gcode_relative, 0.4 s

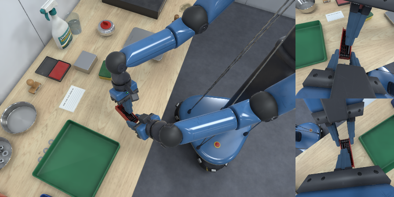R 670 -45 158, 0 36 -93, 94 32 12, 0. L 664 -2 128, 31 -66 -69, -94 -31 -12, 36. Camera 776 295 973, -21 -39 -90, -91 41 4

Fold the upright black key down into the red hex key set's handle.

T1 G91 G1 X1.8 Y-0.2 Z-15.1 A0.0 B0.0 C0.0 S0.3
T2 G91 G1 X0.2 Y0.3 Z-0.1 A0.0 B0.0 C0.0 S0.0
